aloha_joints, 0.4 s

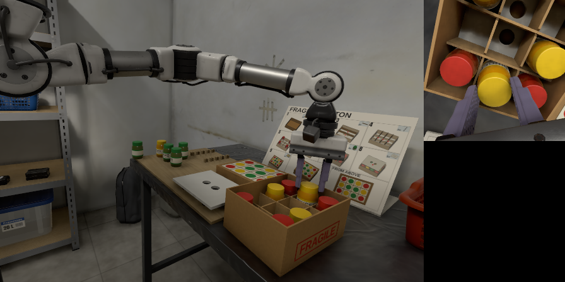R joints -7 99 102 75 78 81 82, 775 -303 103, 0 0 -100, -53 85 0, 40. Torso joints 597. Base. Camera 300 -546 302, 58 79 -22, 81 -58 6
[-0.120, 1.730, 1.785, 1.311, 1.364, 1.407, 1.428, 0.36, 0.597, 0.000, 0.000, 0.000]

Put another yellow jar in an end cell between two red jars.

[-0.121, 1.715, 1.795, 1.313, 1.376, 1.393, 1.425, 0.27, 0.597, 0.000, 0.000, 0.000]
